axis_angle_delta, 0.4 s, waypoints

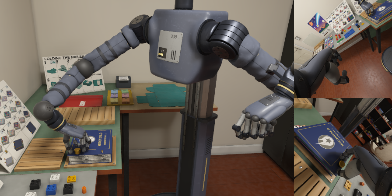R 462 -164 70, 0 0 -100, -95 30 1, 36, tips 15 21 124, 23 73 126, 6 72 125, -10 40 66, -21 39 59. L 230 434 303, 0 0 -100, -88 48 0, 22, tips 16 -21 107, 17 -73 108, 6 -44 74, -10 -40 66, -21 -39 60. Base. Camera 823 685 631, -61 -71 -35, -76 65 2

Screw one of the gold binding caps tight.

right position: 0.1 0.0 0.0; rotation: -0.11 -0.10 -0.99 3.4; gripper: 2.3; thumb: 0.0 0.6 0.0; index: 0.0 -0.9 0.0; middle: 0.0 -0.7 0.0; ring: 0.0 0.0 0.0; little: 0.0 0.0 0.0
left position: 0.0 0.0 0.0; gripper: 2.2; thumb: 0.0 0.0 0.0; index: 0.0 0.0 0.0; middle: 0.0 0.0 0.0; ring: 0.0 0.0 -0.1; little: 0.0 0.0 0.0
